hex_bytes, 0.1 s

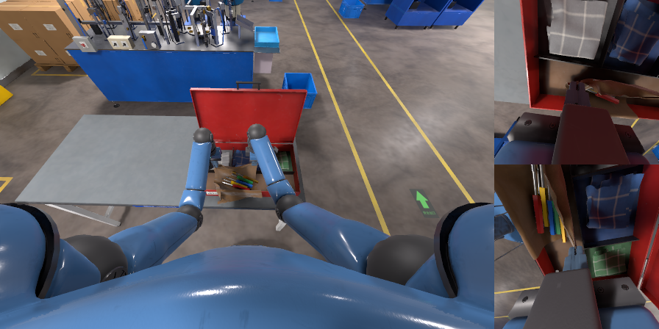R 38 724 462, 0 100 0, 3 0 100, 2. L -166 732 458, 5 100 4, 100 -5 -3, 4. Base. Head 0 58. Camera 1671, 0 85 53, 100 0 0

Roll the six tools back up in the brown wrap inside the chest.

802811822800800800FFF7F8801807800800800FB9800800800800800
